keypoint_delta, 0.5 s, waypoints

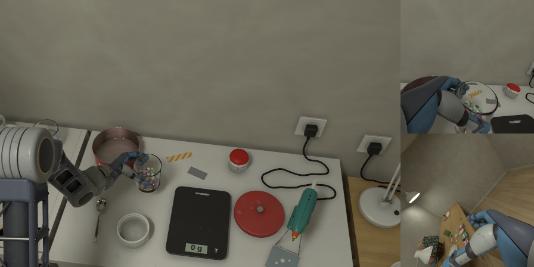R 118 729 14, 67 1 74, 70 32 -64, 81, tips 13 -10 103, 18 89 104, 3 90 105, -11 90 102. L -106 1002 685, 84 53 9, 11 0 -99, 69, tips 12 4 105, 17 -78 105, 3 -78 105, -11 -75 102. Camera 1125, 4 77 63, 100 -5 0

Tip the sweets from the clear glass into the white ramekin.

R500500500 L500527500499500515502500485t503466501i500523499m501510499r500503500
